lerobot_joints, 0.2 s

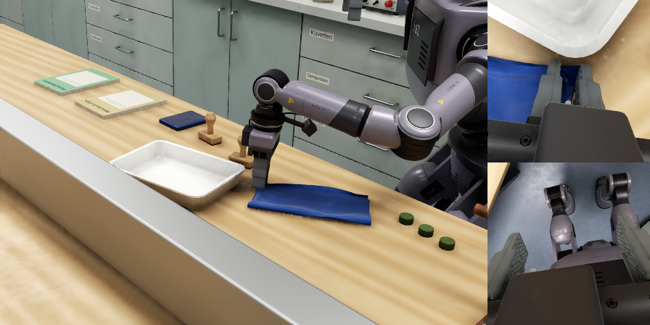R joints 135 -4 -94 71 -45 98 -103, 335 65 322, 0 0 -100, 0 -100 0, 94. L joints 61 45 -49 75 64 -99 8, 535 368 17, 6 -1 -100, -21 -98 0, 18. Torso joints 270. Camera 561 1562 610, 1 -91 -42, -100 -3 4
{"right_j1.pos": 135.0, "right_j2.pos": -4.4, "right_j3.pos": -93.6, "right_j4.pos": 71.3, "right_j5.pos": -45.1, "right_j6.pos": 97.7, "right_j7.pos": -102.6, "right_grip.pos": 100, "left_j1.pos": 60.5, "left_j2.pos": 44.8, "left_j3.pos": -48.7, "left_j4.pos": 74.8, "left_j5.pos": 64.1, "left_j6.pos": -98.7, "left_j7.pos": 7.8, "left_grip.pos": 19, "t1.pos": 270.5}

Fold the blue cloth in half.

{"right_j1.pos": 135.0, "right_j2.pos": -4.4, "right_j3.pos": -93.6, "right_j4.pos": 71.3, "right_j5.pos": -45.1, "right_j6.pos": 97.7, "right_j7.pos": -102.6, "right_grip.pos": 100, "left_j1.pos": 60.5, "left_j2.pos": 44.7, "left_j3.pos": -48.7, "left_j4.pos": 74.8, "left_j5.pos": 64.1, "left_j6.pos": -98.7, "left_j7.pos": 7.7, "left_grip.pos": 19, "t1.pos": 270.5}
